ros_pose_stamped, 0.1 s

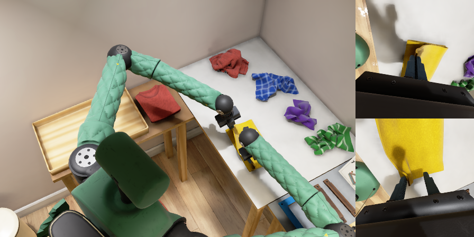R 687 -92 72, 23 -11 -97, 88 -41 26, 43. L 752 97 80, 23 -11 -97, 87 -41 26, 3. Base. Camera -148 -445 1620, 40 41 -82, 67 -74 -4
right_pose: {position: {x: 0.6865, y: -0.0922, z: 0.0723}, orientation: {x: 0.836, y: 0.534, z: 0.066, w: 0.111}}
right_gripper: {position: 0.0428}
left_pose: {position: {x: 0.7518, y: 0.0965, z: 0.0800}, orientation: {x: 0.837, y: 0.532, z: 0.069, w: 0.110}}
left_gripper: {position: 0.0029}
base: {forward: 0.0000, left: 0.0000, turn_left: 0.000}

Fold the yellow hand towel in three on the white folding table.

right_pose: {position: {x: 0.6836, y: -0.0907, z: 0.0710}, orientation: {x: 0.836, y: 0.534, z: 0.068, w: 0.111}}
right_gripper: {position: 0.0403}
left_pose: {position: {x: 0.7519, y: 0.0965, z: 0.0800}, orientation: {x: 0.837, y: 0.532, z: 0.069, w: 0.111}}
left_gripper: {position: 0.0002}
